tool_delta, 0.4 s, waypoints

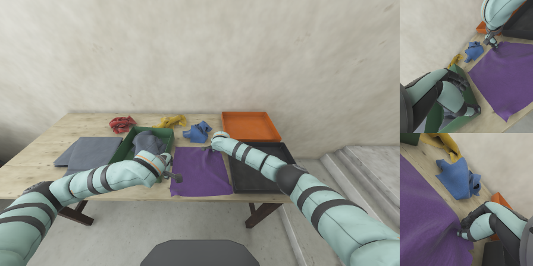R 80 615 492, 0 100 0, -1 0 100, 0, tips 12 29 105, 18 41 105, 4 41 105. L -121 467 270, 0 100 1, 1 1 -100, 44, tips 13 -11 104, 18 -68 106, 4 -68 105. Base. Head 0 40. Camera 1428, 0 70 71, 100 0 0

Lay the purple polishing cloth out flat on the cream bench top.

R500500497500500500499t507542474i495473483m501485491 L500499500500500500501t500500500m500500500 B500500500
